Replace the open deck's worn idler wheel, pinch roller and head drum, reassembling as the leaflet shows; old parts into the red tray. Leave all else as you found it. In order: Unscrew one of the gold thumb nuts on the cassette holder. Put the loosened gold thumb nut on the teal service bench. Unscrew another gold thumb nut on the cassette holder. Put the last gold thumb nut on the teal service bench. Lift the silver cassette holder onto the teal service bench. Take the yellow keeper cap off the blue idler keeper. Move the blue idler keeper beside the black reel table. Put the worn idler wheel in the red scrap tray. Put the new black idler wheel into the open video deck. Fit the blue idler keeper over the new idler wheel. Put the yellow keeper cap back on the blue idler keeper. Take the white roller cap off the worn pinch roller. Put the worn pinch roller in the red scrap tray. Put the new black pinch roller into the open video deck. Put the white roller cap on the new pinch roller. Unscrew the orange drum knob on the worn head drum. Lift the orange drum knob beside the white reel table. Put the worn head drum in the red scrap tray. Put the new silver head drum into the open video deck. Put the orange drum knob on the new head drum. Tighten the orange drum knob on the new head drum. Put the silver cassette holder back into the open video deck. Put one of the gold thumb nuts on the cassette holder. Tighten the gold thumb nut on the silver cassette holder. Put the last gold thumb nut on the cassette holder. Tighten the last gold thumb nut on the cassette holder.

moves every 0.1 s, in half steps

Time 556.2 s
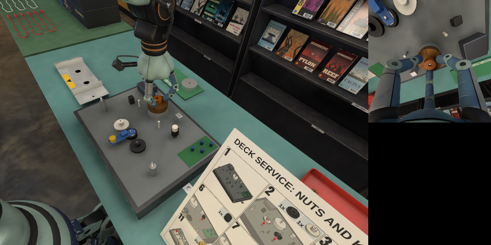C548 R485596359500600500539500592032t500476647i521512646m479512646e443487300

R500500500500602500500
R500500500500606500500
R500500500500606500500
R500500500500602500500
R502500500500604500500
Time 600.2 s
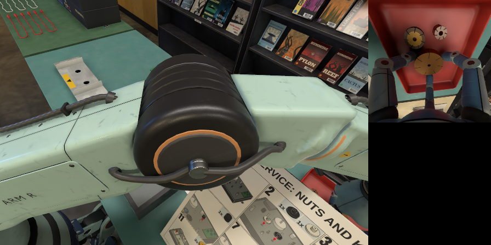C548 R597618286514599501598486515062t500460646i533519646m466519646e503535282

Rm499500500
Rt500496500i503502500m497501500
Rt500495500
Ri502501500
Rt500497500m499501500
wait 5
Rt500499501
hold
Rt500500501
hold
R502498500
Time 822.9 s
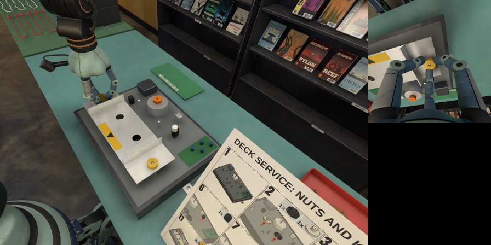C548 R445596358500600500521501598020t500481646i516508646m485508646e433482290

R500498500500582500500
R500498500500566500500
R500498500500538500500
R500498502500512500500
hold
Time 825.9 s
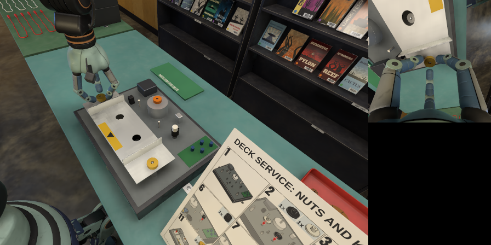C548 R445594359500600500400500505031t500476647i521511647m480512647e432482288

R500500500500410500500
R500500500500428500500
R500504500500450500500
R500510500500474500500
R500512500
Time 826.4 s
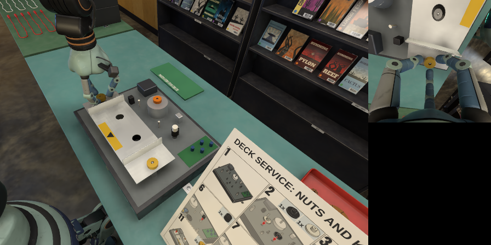C548 R445595359500600500410500457031t500476647i521511647m480512647e432482289

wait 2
Rt500503500i498499500m502499500
Rt500504499i496498499m504497499
Rt500502500i498499500m502499500
Rt500503499i496498499m504498499
Rt500504500i497498500m503498500
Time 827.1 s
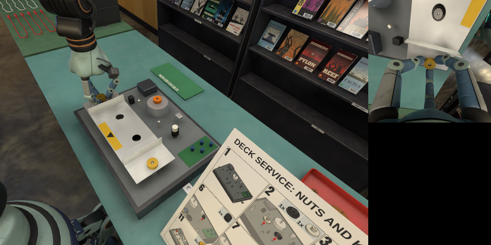C548 R445596359500600500409500458025t500479646i518510646m482510646e433482289

Rt500502499i497499499m503498499
Rt500504498i494497497m506496497
Rt500507497i490494495m510494495
hold
Rm509495496
Rm509496496
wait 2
R500500500500524500500
R500500500500552500500
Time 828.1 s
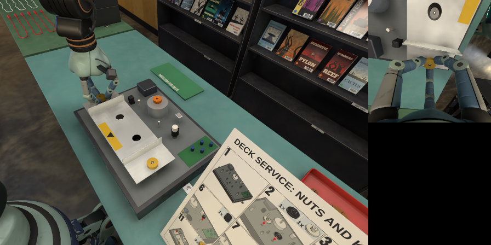C548 R445596359500600500405500470020t500482646i516509646m485509646e433482290

R500500500500574500500
R500500500500588500500
R500500500500596500500
R500500498500596500500
R500500498500596500500
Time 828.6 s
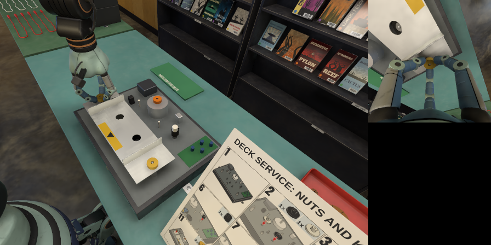C548 R445596359500600500414500551020t500482646i516508646m485509646e433482289

R500500500500596500500
R500500500500596500500
R500500500500596500500
R500500500500596500500i490497495m508495496
R498500500500594502500
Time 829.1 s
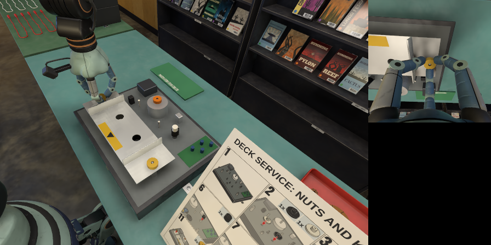C548 R445596358500600500487500599020t500482646i516509646m485509646e433482290

R500500500500596502500
R500498500500594500500
R500498500500580500500
R500498500500562500500
R500498500500536500500
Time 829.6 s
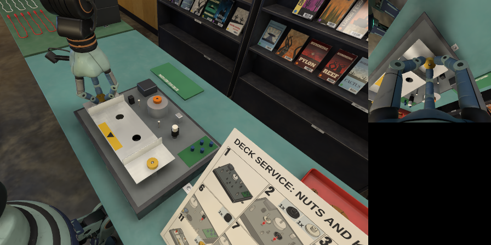C548 R445596358500600500556501583020t500482646i516509645m485509646e433482289

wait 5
R498498502
hold
Rt500506497i491495496
hold
hold
Rt500503499i496498498m505498498
Rt500501500i500501500m501500500
Rt500498500i502501500m498501500
R500498500t500497500i503502500m497502500
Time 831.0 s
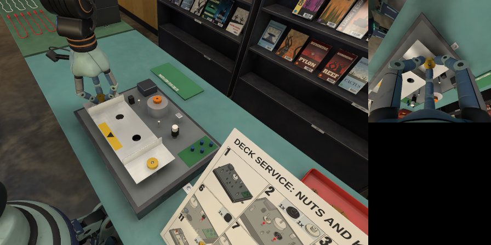C548 R445596358500600500557500582023t500481646i517510646m483509646e433482289

hold
Ri501501500
Rt500499500i501501500m499501500
Rt500498500m499501500
R500496500i502501500
R498490500i501501501
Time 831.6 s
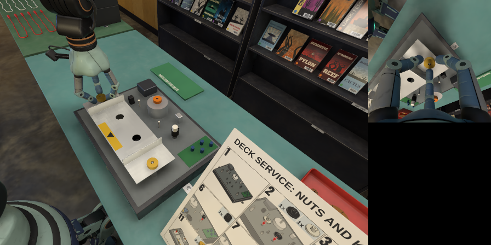C548 R445595358499600500557500582030t500477646i520512646m480511646e433482289

R498488500500488500500
R500494500500464500500i501500501
R500498502500440500500m499501500
R500500502500418500500
R500500500500406500500
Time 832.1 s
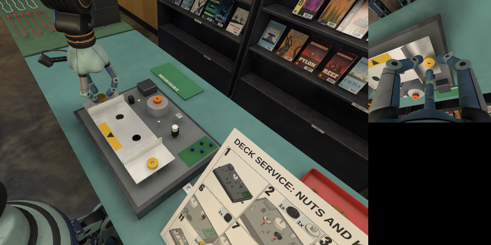C548 R445594359500600500510500600032t500476646i521512647m479512646e432482288

R500500498500406500500
R500500498500404500500
R500500500500404500500
R500500500500404500500
R500500500500404500500
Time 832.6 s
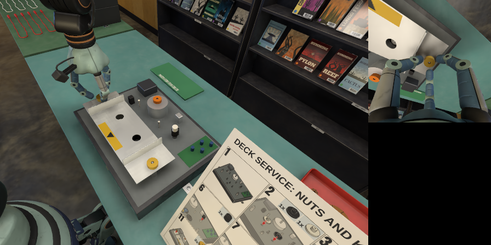C548 R445594358500600500427500569032t500476646i521512647m479512646e432482288

R500500500500404500500
R500500502500404500500
R500500500500404500500
R500500500500406500500
R500500500500412500500
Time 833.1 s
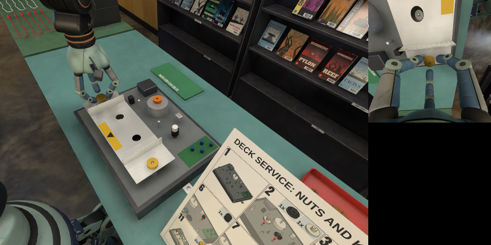C548 R445594359500600500401500486032t500476646i521512647m479512646e432482288

R500500500500426500500
R502504500500450500500
R502512500
R502512500500496500500
hold
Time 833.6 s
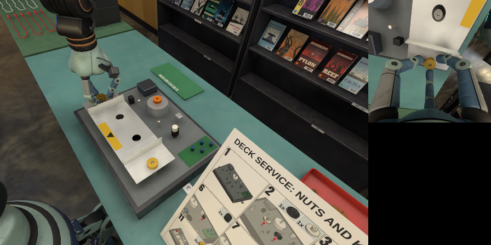C548 R445596359500600499409500458032t500476646i521512647m479512646e433482289

hold
Rt500503501i497499500m503498501
Rt500502499i495498498m504498499
Rt500506498i491495496m508495497
Rt500509497i488493495m511493495
Rt500500501i499499500m502499500
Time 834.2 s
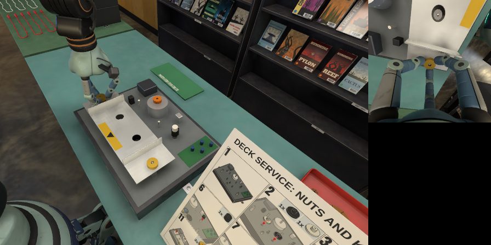C548 R445596358500600499409500458022t500482645i516509645m483509645e433482289

R500500500t500501500i496497498m505497498
Rt500504498i492495496m509495496
Rt500506497i491495495
hold
hold
Ri492495496
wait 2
R502500500500524500500
R502500500500552500500
